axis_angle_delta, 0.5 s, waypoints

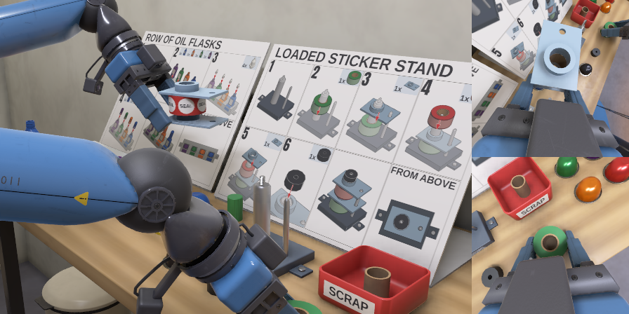R 560 -230 21, 66 -1 -75, -3 -100 0, 57. L 528 161 162, 45 -49 -74, -74 -67 0, 57. Camera 332 -673 357, 33 90 -29, 94 -34 0

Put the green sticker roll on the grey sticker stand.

right position: 0.1 0.4 2.5; rotation: 0.00 -0.32 -0.95 0.3; gripper: 4.8
left position: 0.0 0.0 0.0; rotation: -0.70 -0.71 -0.04 0.1; gripper: 4.9
